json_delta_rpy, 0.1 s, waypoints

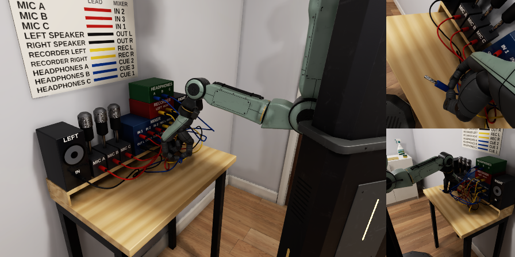R 290 294 89, -16 -25 -96, 38 88 -29, 0, tips 22 45 129, 26 64 131, 8 54 78, -14 51 69. Base. Camera -464 469 539, 88 -25 -39, -27 -96 2

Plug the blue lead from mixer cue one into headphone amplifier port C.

{"arm": {"position": {"x": 2.9, "y": -0.7, "z": 33.5}, "rotation": {"roll": -1.7, "pitch": 2.9, "yaw": -16.9}, "grip": 0.01, "thumb": {"thumb_x": 1.1, "thumb_y": 9.7, "thumb_z": -4.2}, "index": {"index_x": 0.9, "index_y": -9.5, "index_z": -5.7}, "middle": {"middle_x": 0.0, "middle_y": -0.1, "middle_z": -0.7}, "ring": {"ring_x": 0.0, "ring_y": 0.4, "ring_z": -0.9}}, "base": {"forward": -0.1, "left": 0.0, "turn_left": 0.0}}
